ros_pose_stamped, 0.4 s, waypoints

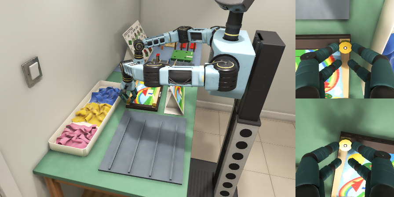R 561 -290 51, -3 8 -100, -96 -27 0, 20, tips 18 -17 131, 19 19 131, -19 14 130, -19 -14 130. L 542 -10 49, 1 -8 -100, 100 5 0, 20, tips 19 19 131, 19 -17 131, -19 -13 130, -19 14 130. Base. Camera 181 1044 798, 19 -81 -56, -97 -24 2
right_pose: {position: {x: 0.5608, y: -0.2903, z: 0.0509}, orientation: {x: -0.795, y: 0.605, z: 0.035, w: 0.024}}
right_gripper: {position: 0.0203}
right_thumb: {thumb_x: 0.0184, thumb_y: -0.0171, thumb_z: 0.1311}
right_index: {index_x: 0.0186, index_y: 0.0194, index_z: 0.1310}
right_middle: {middle_x: -0.0186, middle_y: 0.0141, middle_z: 0.1297}
right_ring: {ring_x: -0.0186, ring_y: -0.0143, ring_z: 0.1296}
left_pose: {position: {x: 0.5416, y: -0.0104, z: 0.0488}, orientation: {x: 0.689, y: 0.724, z: -0.027, w: 0.030}}
left_gripper: {position: 0.0199}
left_thumb: {thumb_x: 0.0187, thumb_y: 0.0187, thumb_z: 0.1312}
left_index: {index_x: 0.0186, index_y: -0.0174, index_z: 0.1312}
left_middle: {middle_x: -0.0186, middle_y: -0.0133, middle_z: 0.1302}
left_ring: {ring_x: -0.0186, ring_y: 0.0137, ring_z: 0.1301}
base: {forward: 0.0000, left: 0.0000, turn_left: 0.000}

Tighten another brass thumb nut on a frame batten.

right_pose: {position: {x: 0.5788, y: -0.2946, z: 0.0507}, orientation: {x: -0.404, y: 0.914, z: 0.016, w: 0.037}}
right_gripper: {position: 0.0043}
right_thumb: {thumb_x: 0.0184, thumb_y: -0.0138, thumb_z: 0.1297}
right_index: {index_x: 0.0186, index_y: 0.0115, index_z: 0.1281}
right_middle: {middle_x: -0.0186, middle_y: 0.0102, middle_z: 0.1289}
right_ring: {ring_x: -0.0186, ring_y: -0.0121, ring_z: 0.1294}
left_pose: {position: {x: 0.5257, y: -0.0047, z: 0.0490}, orientation: {x: 0.942, y: 0.334, z: -0.038, w: 0.013}}
left_gripper: {position: 0.0052}
left_thumb: {thumb_x: 0.0187, thumb_y: 0.0120, thumb_z: 0.1292}
left_index: {index_x: 0.0186, index_y: -0.0105, index_z: 0.1290}
left_middle: {middle_x: -0.0186, middle_y: -0.0096, middle_z: 0.1290}
left_ring: {ring_x: -0.0186, ring_y: 0.0101, ring_z: 0.1291}
base: {forward: 0.0000, left: 0.0001, turn_left: 0.000}
